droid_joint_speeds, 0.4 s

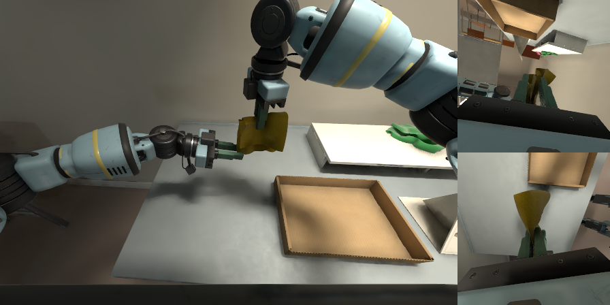R joints 121 20 -82 84 99 -103 141, 514 -79 324, 0 0 -100, -97 -25 0, 5. L joints 97 37 -91 98 -24 26 -83, 498 -29 233, 3 -98 -21, 100 3 0, 22. Torso joints 456. Base. Head 0 46. Camera 164 0 573, 70 0 -72, 0 -100 0

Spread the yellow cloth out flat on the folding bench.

[0.00, 0.00, 0.00, 0.00, 0.00, 0.00, 0.00, 0.96, 0.00, 0.00, 0.00, 0.00, 0.00, 0.00, 0.00, 0.86, 0.000, 0.000, 0.000, 0.000, 0.00, 0.00]
